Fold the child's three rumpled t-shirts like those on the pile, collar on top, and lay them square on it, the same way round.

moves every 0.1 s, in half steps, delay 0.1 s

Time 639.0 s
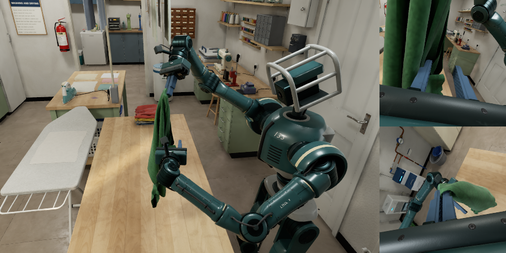C527 R483581466478570432428536560003e526594548 L487631472503504600600500497040e551658391

hold
hold
hold
hold
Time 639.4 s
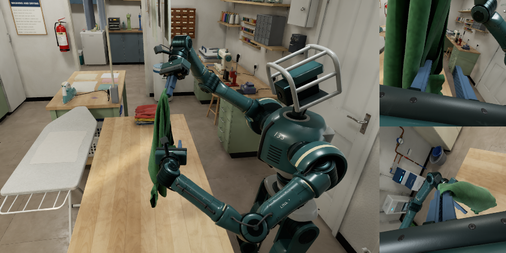C527 R483581466479570432429536560003e526594548 L487631471503504600600500497040e551658391

hold
hold
hold
hold
hold
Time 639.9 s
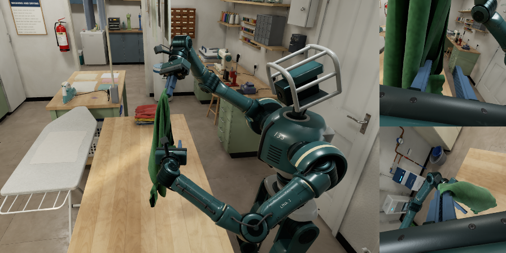C527 R483581466479570432428536560003e526594548 L487631471503504600600500497040e551658391

hold
hold
hold
hold
hold
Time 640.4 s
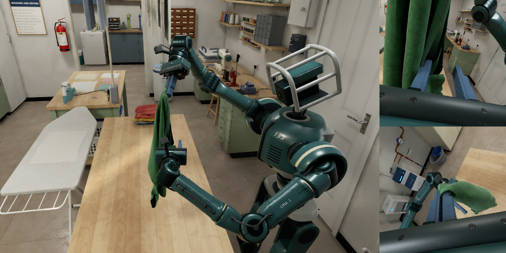C527 R483581466479570432428536560003e526594548 L487631471503504600600500497040e551658391

hold
hold
L498500498
L494498497e496492497
L489496494
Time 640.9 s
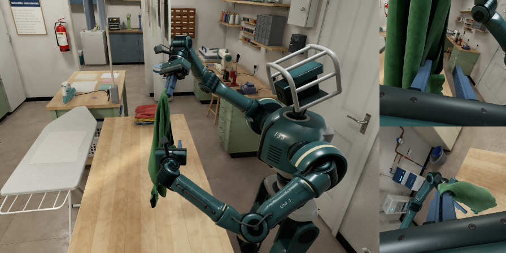C527 R483581466479570432429536560003e526594548 L487631471503504600600500497040e551658391

L485494494
L489494494
L494496497
L498498498
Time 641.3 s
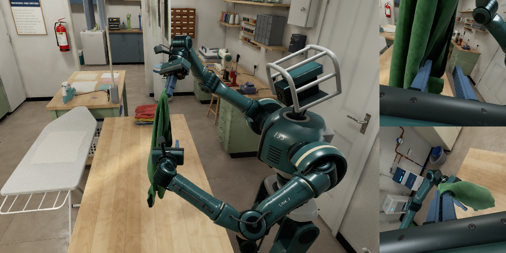C527 R483581466479570432428536560003e526594548 L484630470503504600600500497040e549656391

hold
hold
hold
hold
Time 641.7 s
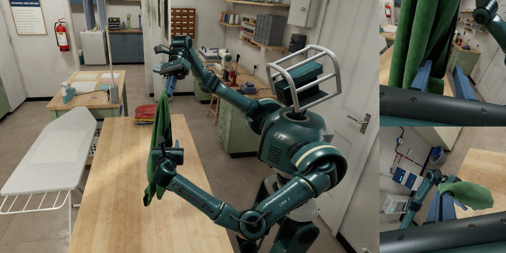C527 R483581466479570432428536560003e526594548 L484630470503504600600500497040e549656391

hold
hold
hold
hold
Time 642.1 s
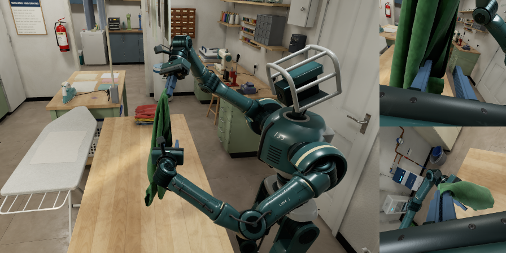C527 R483581466479570432428536560003e526594548 L484630470503504600600500497040e549656391

hold
hold
hold
hold
hold
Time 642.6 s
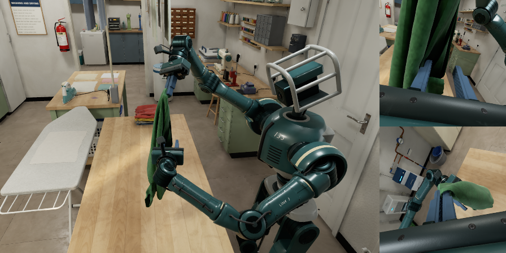C527 R483581466479570432428536560003e526594548 L484630470503504600600500497040e549656391

hold
hold
hold
hold
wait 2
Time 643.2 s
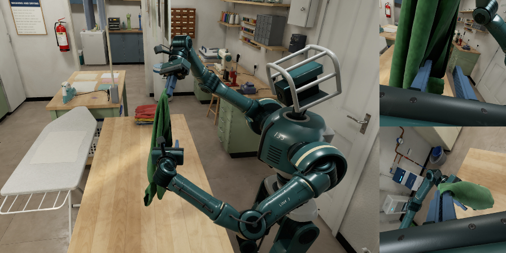C527 R483581466479570432428536560003e526594548 L484630470503504600600500497040e549656391

hold
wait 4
L502500502
L504500503
L510500504
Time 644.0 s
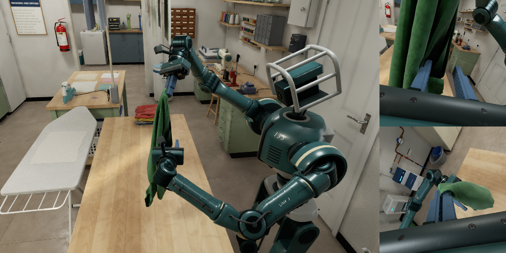C527 R483581466479570432428536560003e526594548 L485630470503504600600500497040e549656391

L514500504
L514502502
L512502502500500502500
L510500502
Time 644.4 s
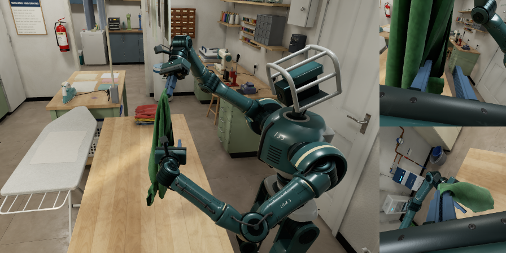C527 R483581466479570432428536560003e526594548 L487630471503504600600500498040e550657390

L508500501
L506500501
L502500500
hold
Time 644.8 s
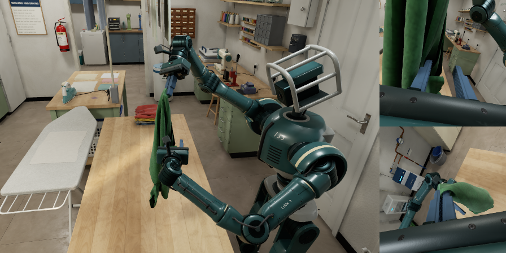C527 R483581466479570432428536560003e526594548 L489630471502504600600500498040e551658389

hold
hold
hold
hold
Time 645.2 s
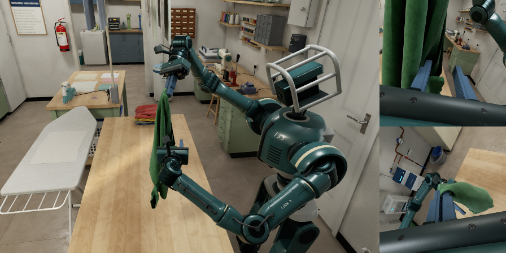C527 R483581466479570432428536560003e526594548 L489630471503504600600500497040e551658389

hold
hold
hold
hold
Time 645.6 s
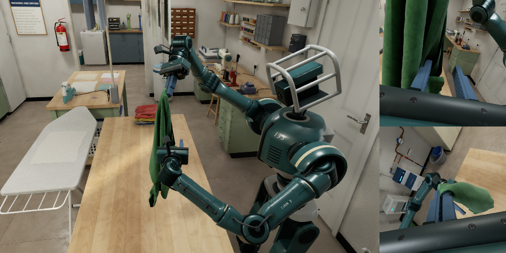C527 R483581466479570432428536560003e526594548 L489630471503504600600500497040e551658389

hold
hold
hold
hold
hold
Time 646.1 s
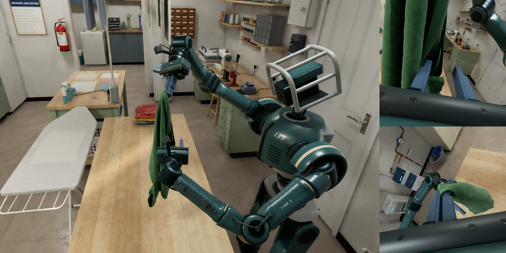C527 R483581466479570432428536560003e526594548 L489630471503504600600500497040e551658389

hold
hold
hold
hold
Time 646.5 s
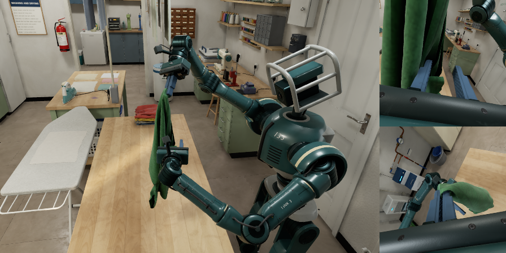C527 R483581466479570432428536560003e526594548 L489630471503504600600500497040e551658389

hold
hold
hold
L500500500500498500500
L500500502500494500500
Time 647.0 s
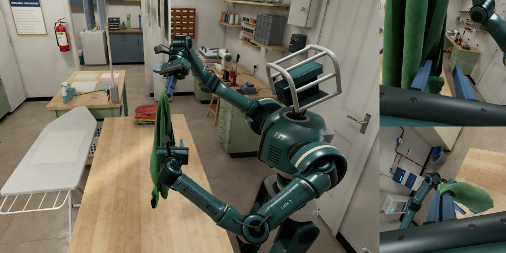C527 R483581466479570432428536560003e526594548 L489630471502504600600500498040e551658389

L502500502500490500500
L502500502500486500500
L501500504500480500500
L501502506500476498500e523506471
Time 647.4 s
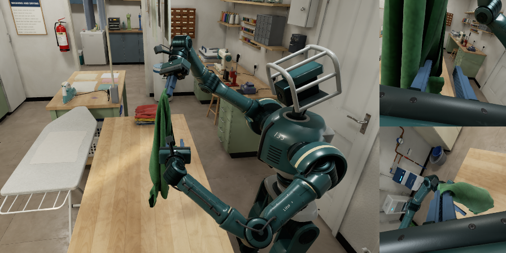C527 R483581466479570432428536560003e526594548 L489630472494504600600500506040e553659387

L501502506500476498500
L501500506500476500500
L499498506500474500500
L499500504500474500500
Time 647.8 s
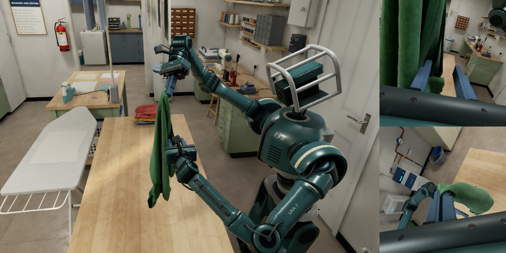C527 R483581466479570432428536560003e526594548 L489630473476504597597500524040e558660381

L499500504500474500500
L497500504500474500500e513468468
L497500504500474500500
L498502502500476500500
